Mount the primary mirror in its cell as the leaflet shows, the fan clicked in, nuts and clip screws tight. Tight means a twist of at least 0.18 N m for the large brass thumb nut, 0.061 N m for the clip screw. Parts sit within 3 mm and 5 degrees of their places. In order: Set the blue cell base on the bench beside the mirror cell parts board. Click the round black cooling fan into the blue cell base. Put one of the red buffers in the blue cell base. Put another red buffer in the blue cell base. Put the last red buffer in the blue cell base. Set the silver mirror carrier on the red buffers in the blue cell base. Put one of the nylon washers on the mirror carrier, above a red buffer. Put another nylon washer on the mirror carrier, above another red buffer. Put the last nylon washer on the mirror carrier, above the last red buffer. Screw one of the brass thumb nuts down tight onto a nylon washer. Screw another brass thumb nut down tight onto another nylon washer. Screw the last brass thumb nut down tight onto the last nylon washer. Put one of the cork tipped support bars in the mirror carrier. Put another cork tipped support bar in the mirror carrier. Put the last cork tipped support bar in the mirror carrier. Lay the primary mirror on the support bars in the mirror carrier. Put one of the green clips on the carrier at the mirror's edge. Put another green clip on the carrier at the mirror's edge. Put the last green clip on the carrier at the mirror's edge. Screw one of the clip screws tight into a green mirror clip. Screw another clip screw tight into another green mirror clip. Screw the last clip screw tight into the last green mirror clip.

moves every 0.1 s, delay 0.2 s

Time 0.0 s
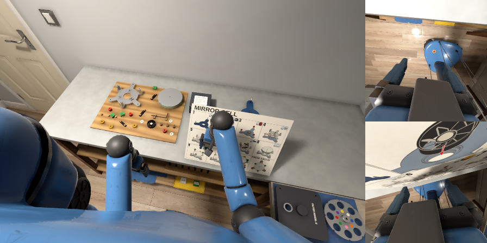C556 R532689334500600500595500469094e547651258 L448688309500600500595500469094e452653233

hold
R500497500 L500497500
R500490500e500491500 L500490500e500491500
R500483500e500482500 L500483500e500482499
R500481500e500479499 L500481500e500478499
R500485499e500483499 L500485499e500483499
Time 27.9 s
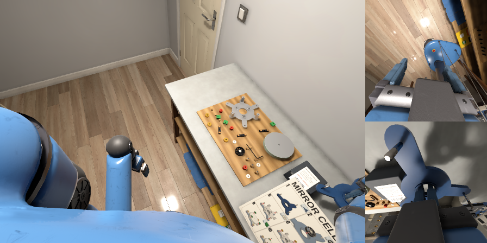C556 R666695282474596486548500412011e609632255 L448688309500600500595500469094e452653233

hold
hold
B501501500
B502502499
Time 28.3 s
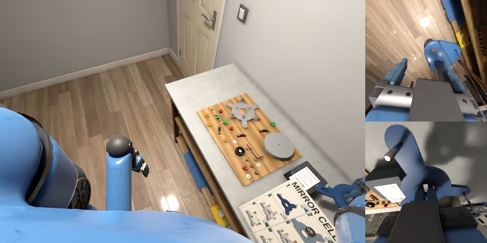C556 R666695281474596486548500412011e609632254 L448688309500600500595500469094e452653233

B502503499
B503504499
B505505499
B505506498
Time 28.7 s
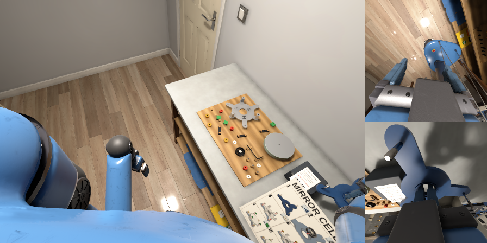C556 R666695281474596486548500412011e609632254 L448688309500600500595500469094e451653233

B505506497
B506507497
B507507498
B507508498
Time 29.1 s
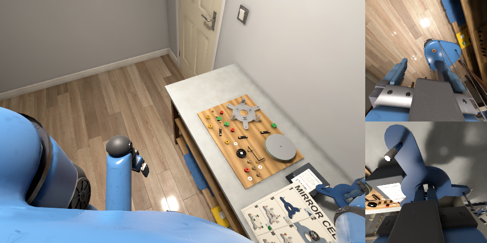C556 R666695281474596486548500412011e609632254 L448688309500600500595500469094e452653233

B507508497
B506508497
B506507498
B506506498
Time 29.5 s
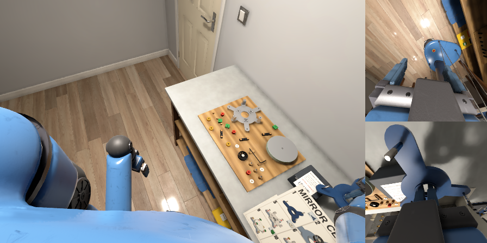C556 R666695281474596486548500412011e609632254 L448688309500600500595500469094e452653233

B505506498
B504505498
B504504498
B503503499
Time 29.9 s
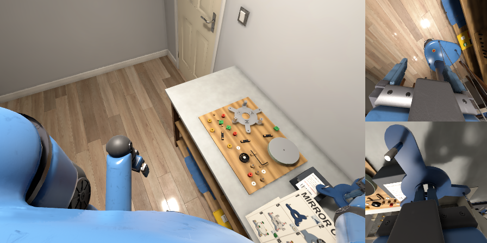C556 R666695281474596486548500412011e609632254 L448688309500600500595500469094e452653233

B502503500
hold
hold
B501501499
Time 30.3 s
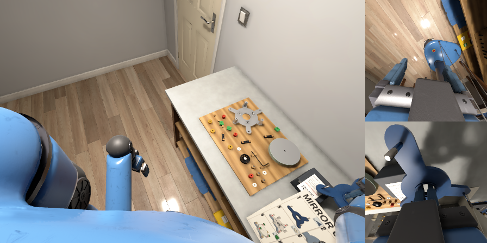C556 R666695281474596486548500412011e609632254 L448688309500600500595500469094e452653233

B502502499
B503503499
B504504499
B505506498
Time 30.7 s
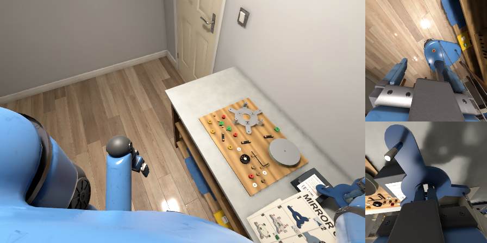C556 R666695282474596486548500412011e609632255 L448688310500600500595500469094e451653233

B505507498
B506507498
B506507497
B506507497
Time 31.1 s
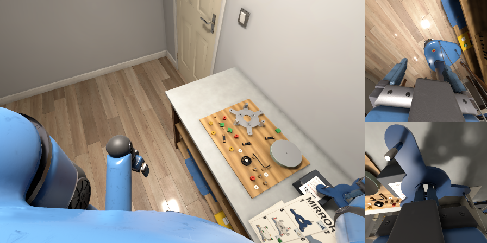C556 R666695281474596486548500412011e609632254 L448688309500600500595500469094e452653233

B507507497
B507507498
B506508498
B506507498
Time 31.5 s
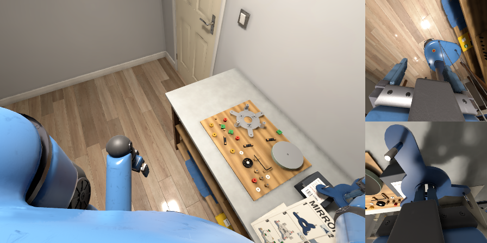C556 R666695281474596486548500412011e609632255 L448688309500600500595500469094e452653233

B506506497
B505506498
B504506498
B504504499
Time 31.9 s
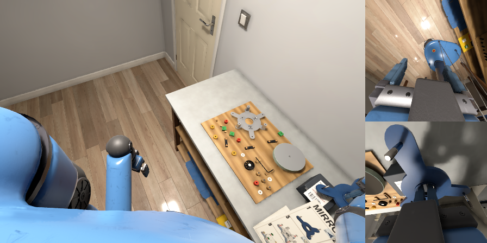C556 R666695281474596486548500412011e609632254 L448688309500600500595500469094e452653233

B503502499
B502502499
hold
hold
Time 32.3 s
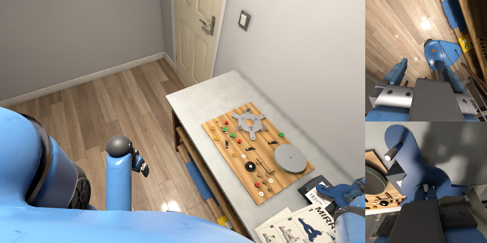C556 R666695281475596486548500412011e609632254 L448688309500600500595500469094e452653233

B501501500
B502503499
B503504499
B504505499
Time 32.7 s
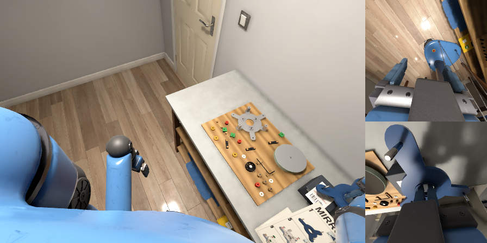C556 R666695282474596486548500412011e609632255 L448688310500600500595500469094e452653233

B505505498
B506506498
B506507498
B506508497
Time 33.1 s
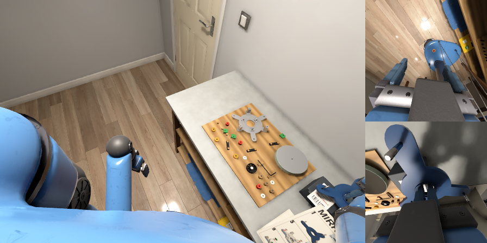C556 R666695281474596486548500412011e609632254 L448688309500600500595500469094e452653232

B506507497
B507507498
B507508498
B506508497
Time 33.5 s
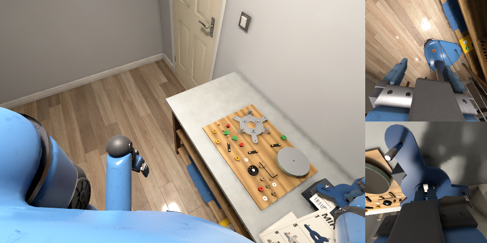C556 R666695281474596486548500412011e609632254 L448688309500600500595500469094e452653233

B506507497
B506506498
B505505498
B504504498
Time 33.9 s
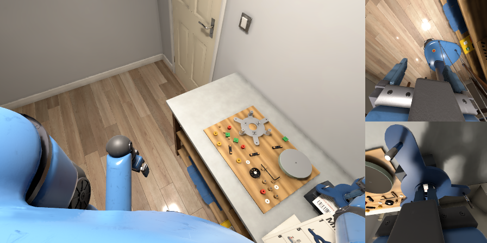C556 R666695281474596486548500412011e609632254 L448688309500600500595500469094e452653233

B503504499
B502503500
hold
hold
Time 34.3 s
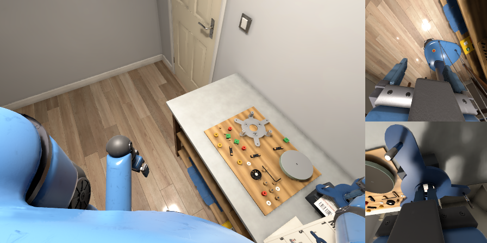C556 R666695281474596486548500412011e609632254 L448688309500600500595500469094e452653233

B501501499
B502502499
B503503499
B503504499
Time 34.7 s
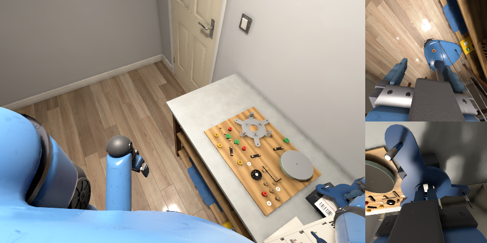C556 R666695282474596486548500412011e609632255 L448688310500600500595500469094e452653233

B504505498
B505506498
B506507498
B506507498
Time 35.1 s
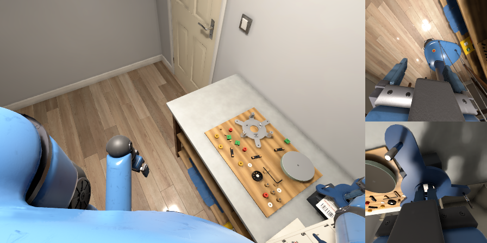C556 R666695281474596486548500412011e609632254 L448688309500600500595500469094e452653232

B507507497
B507508497
B507508497
B506507498
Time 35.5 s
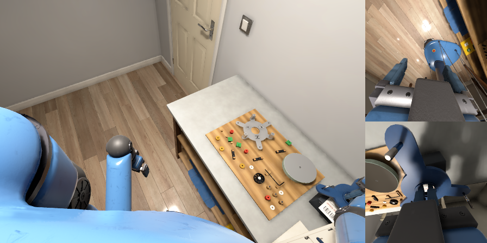C556 R666695281474596486548500412011e609632254 L448688309500600500595500469094e452653233

B506507498
B506507498
B505506498
B504505498
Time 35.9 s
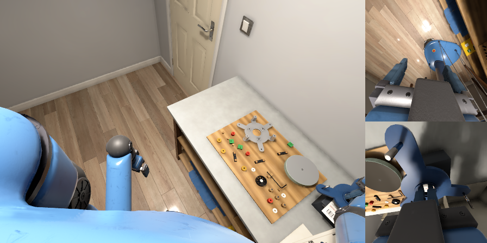C556 R666695281474596486548500412011e609632254 L448688309500600500595500469094e452653233

B504504498
B503503499
B502502500
hold
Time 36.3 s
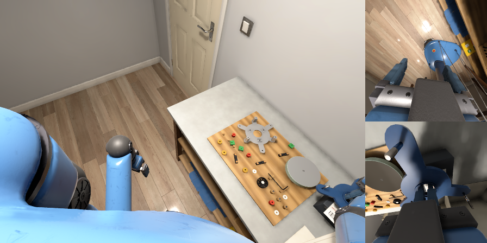C556 R666695281474596486548500412011e609632254 L448688309500600500595500469094e452653233

hold
B501501499
B502503499
B503504499
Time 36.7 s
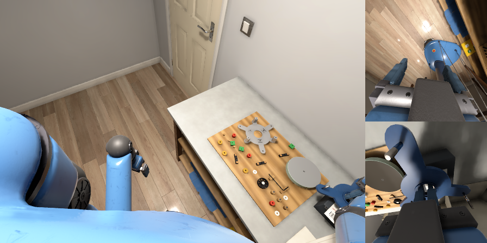C556 R666695281474596486548500412011e609632255 L448688309500600500595500469094e452653233

B504505498
B505505498
B505506498
B506507498
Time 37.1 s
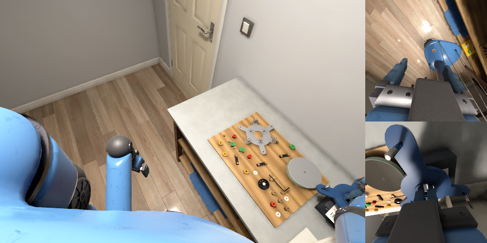C556 R666695281474596486548500412011e609632254 L448688309500600500595500469094e452653233

B506508497
B507507497
B507507498
B507508498
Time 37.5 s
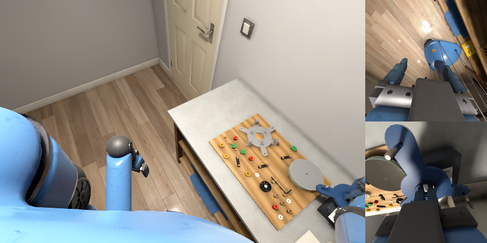C556 R666695281474596486548500412011e609632255 L448688309500600500595500469094e452653233

B506508497
B506507497
B505506498
B505505498
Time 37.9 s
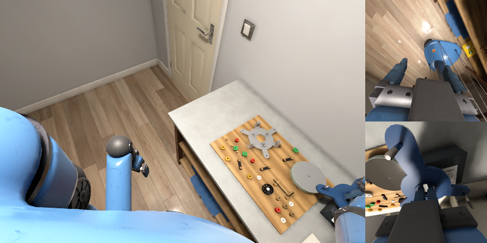C556 R666695281474596486548500412011e609632254 L448688309500600500595500469094e452653232

B504504498
B503504499
B502503500
B502502500
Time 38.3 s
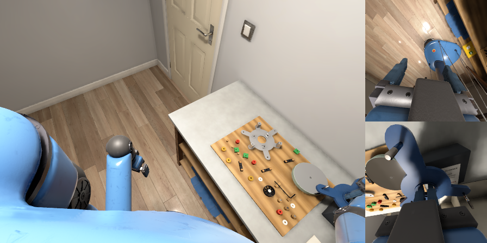C556 R666695281474596486548500412011e609632254 L448688309500600500595500469094e452653233

hold
B501501499
B501502499
B502503499
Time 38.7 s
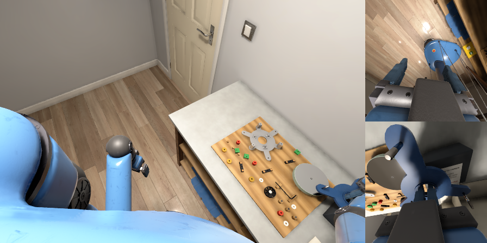C556 R666695281474596486548500412011e609632254 L448688309500600500595500469094e452653233

B503504499
B505505498
B505506498
B506506498
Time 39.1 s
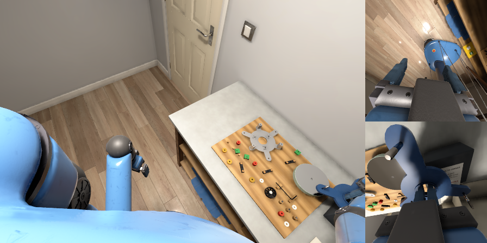C556 R666695281474596486548500412011e609632255 L448688309500600500595500469094e452653233

B506507498
B506507497
B506507497
B507507498
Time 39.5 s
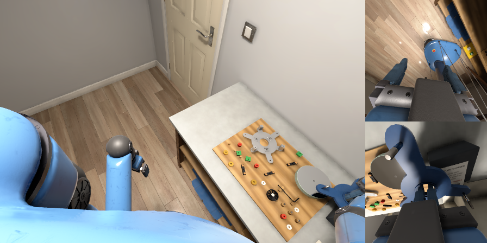C556 R666695281474596486548500412011e609632254 L448688309500600500595500469094e452653233

B507508498
B506508497
B506507498
B505506498
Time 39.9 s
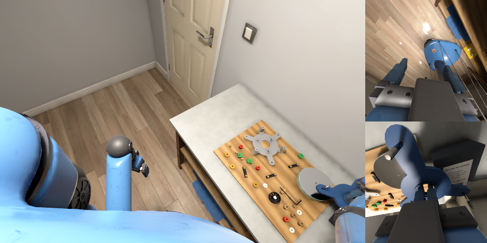C556 R666695281474596486548500412011e609632254 L448688309500600500595500469094e452653233

B505505498
B504504498
B503503499
B502502499
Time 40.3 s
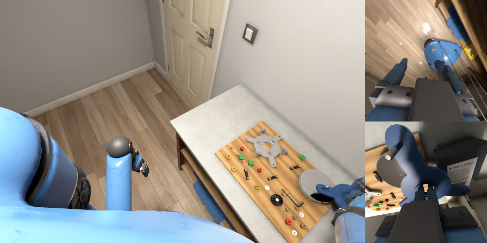C556 R666695281474596486548500412011e609632254 L448688309500600500595500469094e452653233

hold
hold
B501502500
B502503500
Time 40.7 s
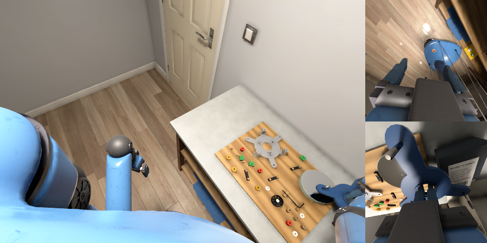C556 R666695281474596486548500412011e609632254 L448688309500600500595500469094e452653233

B503503499
B504504498
B505506498
B505506498
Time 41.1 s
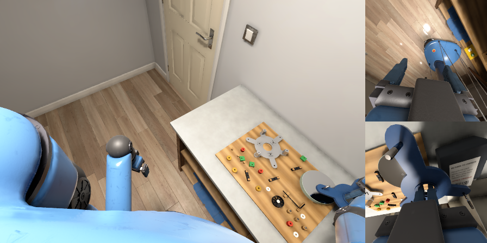C556 R666695281474596486548500412011e609632254 L448688309500600500595500469094e452653233

B505507498
B506507498
B507507497
B507507497
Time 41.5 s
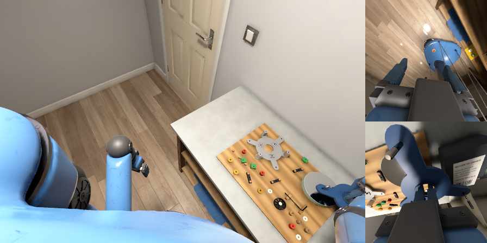C556 R666695281474596486548500412011e609632255 L448688309500600500595500469094e452653233

B506508498
B506508498
B506507497
B506506498
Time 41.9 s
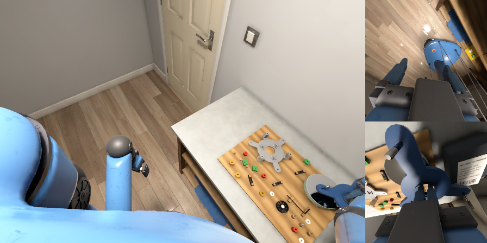C556 R666695281474596486548500412011e609632254 L448688309500600500595500469094e451653233

B505505498
B504505498
B503504499
B502503499
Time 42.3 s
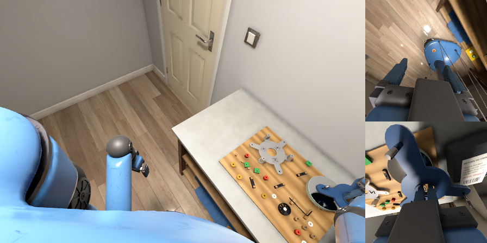C556 R666695281474596486548500412011e609632254 L448688309500600500595500469094e452653233

hold
hold
B501501500
B502502500
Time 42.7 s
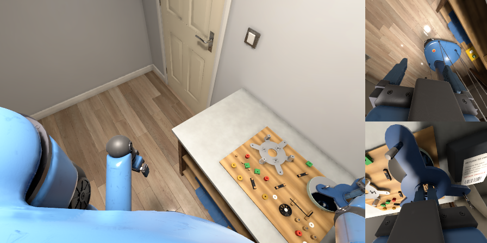C556 R666695281475596486548500412011e609632254 L448688309500600500595500469094e452653233

B503503499
B504504499
B505505498
B505506498
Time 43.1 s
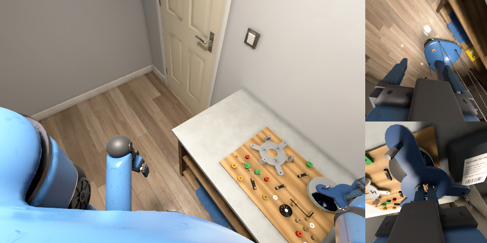C556 R666695281474596486548500412011e609632254 L448688309500600500595500469094e452653233

B506507498
B506507498
B506507497
B506507497
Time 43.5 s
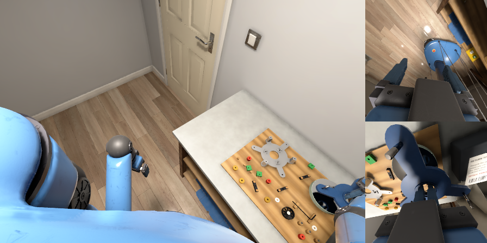C556 R666695281474596486548500412011e609632255 L448688309500600500595500469094e452653233

B507508497
B507508498
B506507498
B505506498
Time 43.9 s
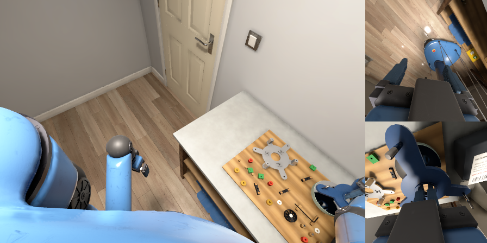C556 R666695281474596486548500412012e609632254 L448688309500600500595500469094e452653233

B505506498
B505505498
B504504498
B503503499
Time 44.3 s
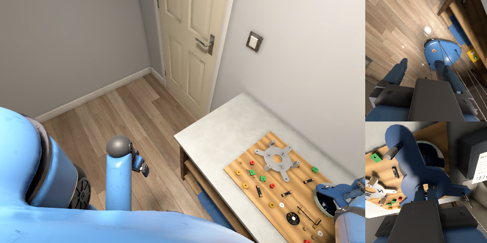C556 R666695281474596486548500412012e609632254 L448688309500600500595500469094e452653233

B502502500
hold
B501502499
B503505498
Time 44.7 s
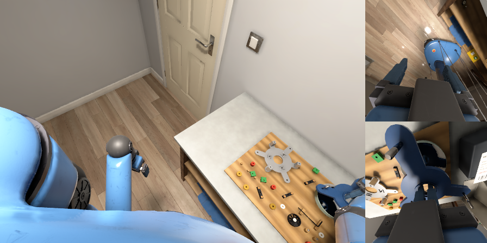C556 R666695281474596486548500412012e609632254 L448688309500600500595500469094e452653233

B506507497
B508509497
B509510497
B509510497
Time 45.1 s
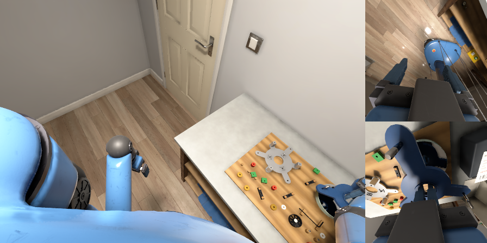C556 R666695282474596486548500412012e609632255 L448688310500600500595500469094e452653233

B508508497
B505506498
hold
hold
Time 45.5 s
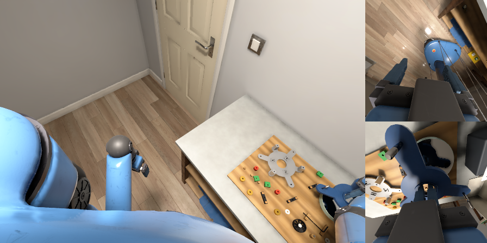C556 R666695281475596486548500412012e610632253 L448688309500600500595500469094e452653232

hold
hold
hold
hold
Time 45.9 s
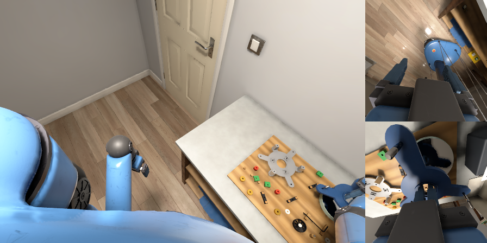C556 R666695282474596486548500412012e609632255 L448688310500600500595500469094e451653234

hold
hold
hold
hold
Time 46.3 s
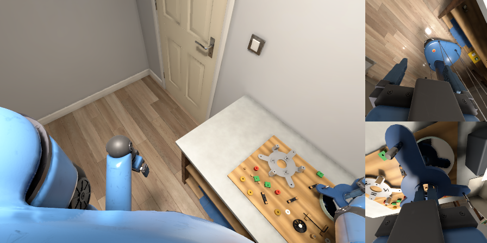C556 R666695281474596486548500412012e609632254 L448688309500600500595500469094e452653233

R499499499
hold
hold
hold
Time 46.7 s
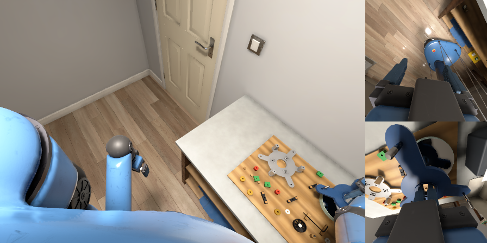C556 R666696281474596486548500412012e609632254 L448688309500600500595500469094e452653233

R499494500
hold
hold
hold
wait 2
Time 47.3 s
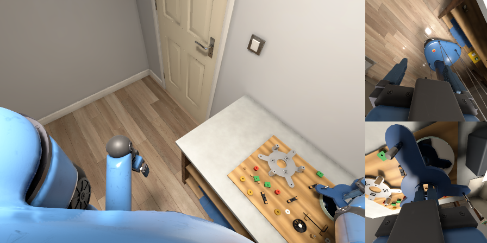C556 R666696281474596486548500412012e609632254 L448688309500600500595500469094e452653233

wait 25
R493493508500499500500
R486492517500498499500
R476491526501496498500
R468491531502494497500
